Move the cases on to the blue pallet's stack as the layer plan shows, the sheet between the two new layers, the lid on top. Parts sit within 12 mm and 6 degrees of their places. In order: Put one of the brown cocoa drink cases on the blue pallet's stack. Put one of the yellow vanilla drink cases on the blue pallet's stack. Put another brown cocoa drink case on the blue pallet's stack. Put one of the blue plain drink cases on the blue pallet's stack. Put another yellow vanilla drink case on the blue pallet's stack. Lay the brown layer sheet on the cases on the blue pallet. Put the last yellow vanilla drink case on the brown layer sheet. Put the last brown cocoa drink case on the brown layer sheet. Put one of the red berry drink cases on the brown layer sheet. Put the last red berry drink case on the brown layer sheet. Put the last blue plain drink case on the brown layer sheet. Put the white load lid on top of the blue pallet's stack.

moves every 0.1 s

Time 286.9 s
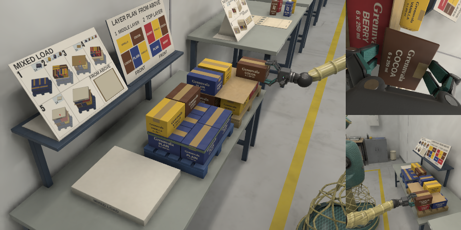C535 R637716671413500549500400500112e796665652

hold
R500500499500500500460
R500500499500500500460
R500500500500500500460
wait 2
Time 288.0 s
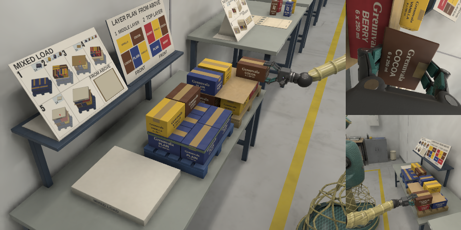C535 R637716671413500549500400500092e796665652

R500492500
R500485500
R500479499
R500478498
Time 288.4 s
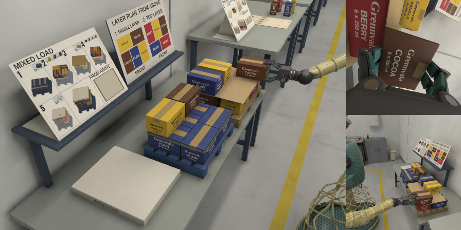C535 R637714671413504548496400502092e797662652

R499481499e502504498
R499486499e501506498
Re500504499
hold
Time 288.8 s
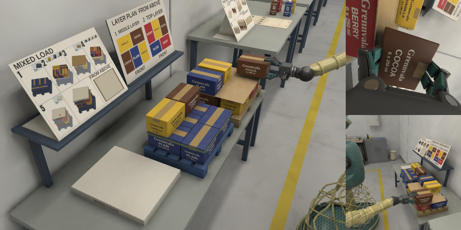C535 R637709671413504549497400502092e799661652

hold
hold
R500495499503500505500
R498494495
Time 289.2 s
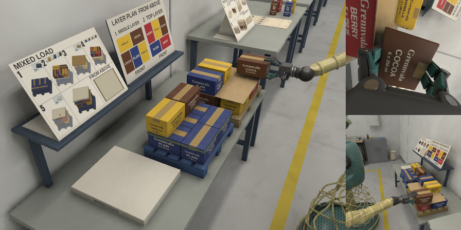C535 R637708671413503548498400502092e799661652

R495494489
R490492477
R484490465
R480488454
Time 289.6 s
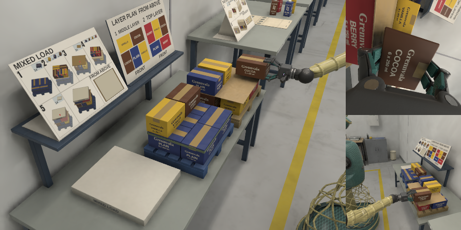C535 R633707663413503549498400502092e794663653

R479489448e474516503
R479490446e472519502
R480489447e471519502
R479489449502499504500e467520501
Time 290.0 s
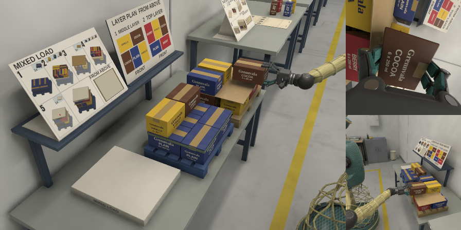C535 R625705641413503549497400502092e782669654

R475490447e460523500
R472491447e455525498
R470492449502498504500e453525496
R470493451e451524494
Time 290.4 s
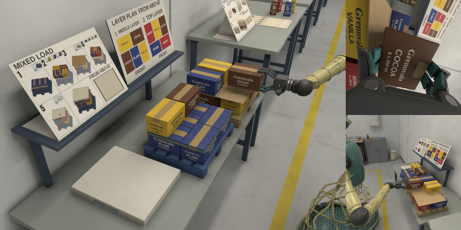C535 R613702619413503549497400502092e763678654

R471494452e451524491
R470495451502499504500e449525488
R471497453501499503500e451524485
R471498453e450524482
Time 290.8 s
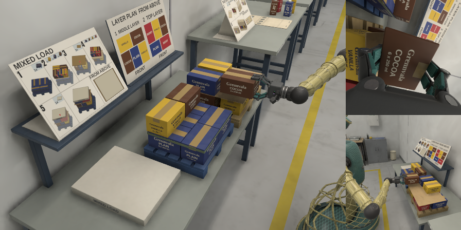C535 R602702602413504549497400502092e741687650

R471498452e450523479
R471498451e450523476
R471497451e451521474
R472497451503499505500e452519472
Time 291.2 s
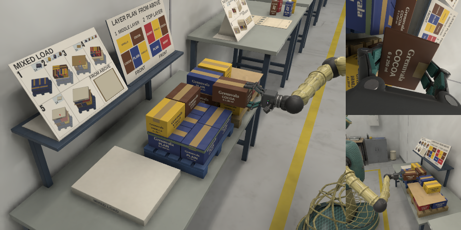C535 R588703579413504549496400502092e719697640

R472496453e455516471
R472496452e456514469
R472495451e456512467
R473495451e457511466
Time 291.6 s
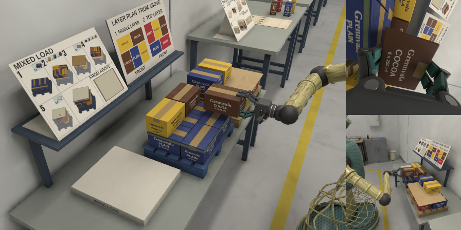C535 R575703559413503549497400502092e698703626

R472496452e459510464
R470499454e461508463
R469501455e463506462
R469504457e466505461
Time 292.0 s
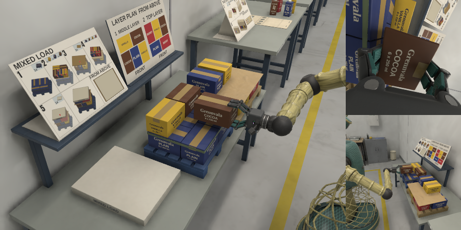C535 R562704539413503549497400502092e681707610

R469507458502499505500e469505461
R470510459e471505460
R471511461e474504461
R476507468
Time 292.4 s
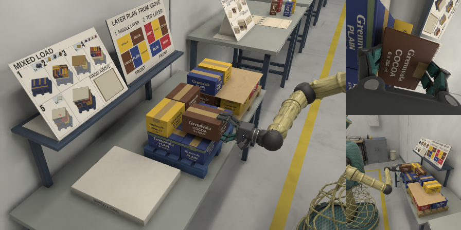C535 R548709522413502549499400502092e668710592

R484503478
R492500488
R498498496
hold
